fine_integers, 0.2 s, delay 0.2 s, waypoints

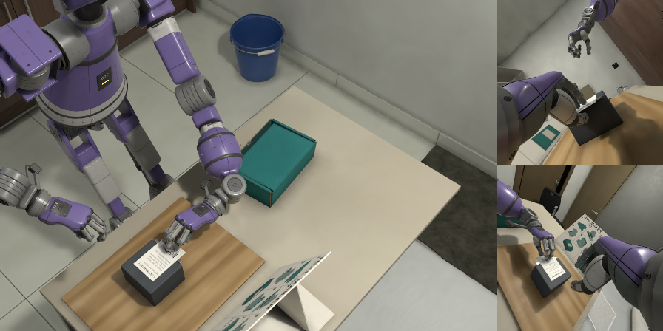R 408 -352 1045, 21 12 -97, 86 45 24, 28, tips 15 25 124, 24 69 126, 6 68 125, -10 40 67. L 491 -197 886, -2 -77 -64, 2 64 -77, 18, tips 15 -30 124, 24 -62 125, 6 -63 125, -10 -40 66. Base. Camera 1214 -665 2246, -43 46 -78, 75 66 -3
40786,-35227,104454,15564,25702,3213,2829,1510,2519,12430,2402,6873,12558,621,6823,12547,-981,4006,6655,49104,-19733,88560,-423,-28361,13238,1770,1519,-2971,12411,2374,-6220,12539,594,-6263,12527,-996,-4004,6641,0,0,0

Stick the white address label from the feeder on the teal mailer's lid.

40851,-35211,104496,15561,25697,3214,2713,1498,2494,12434,2343,6790,12459,619,6818,12551,-983,4004,6662,49031,-19670,88676,-413,-28363,13224,484,1528,-3575,12412,2379,-5423,12549,594,-5459,12535,-996,-4003,6567,8,20,0
